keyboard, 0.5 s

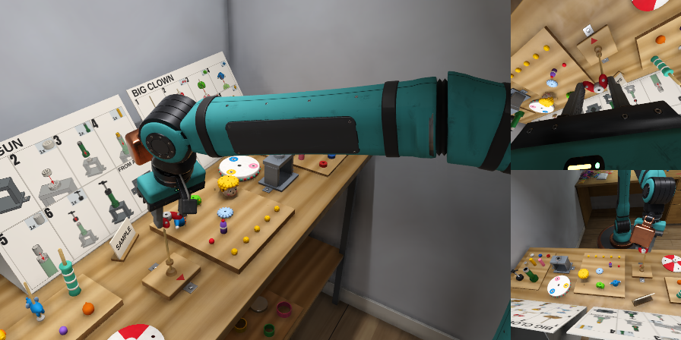R -167 491 608, -18 95 24, -78 1 -63, 43. Camera 645, 0 54 84, 100 1 0

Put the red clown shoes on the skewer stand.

> a1 f2 s1 x6
